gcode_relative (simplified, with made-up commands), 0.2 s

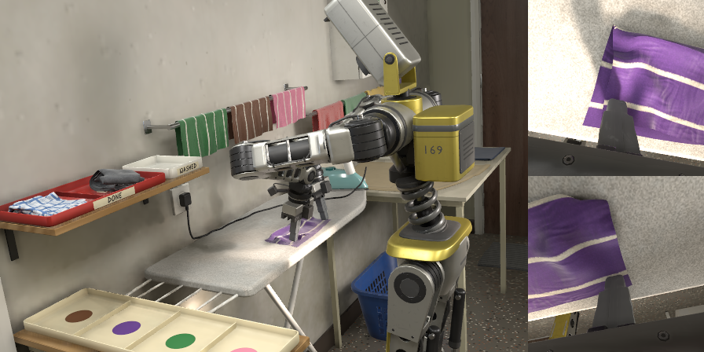R 391 -180 898, -20 0 -98, 0 -100 0, 0. L 390 24 898, 24 0 -97, 1 -100 0, 0. Base. Camera -519 1482 1513, 55 -80 -24, -84 -54 -10

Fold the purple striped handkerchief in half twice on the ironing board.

T1 G91 G1 X0.6 Y-0.7 Z-3.6
T2 G91 G1 X0.0 Y-1.0 Z-3.5 A0.0 B0.0 C0.0 S0.1
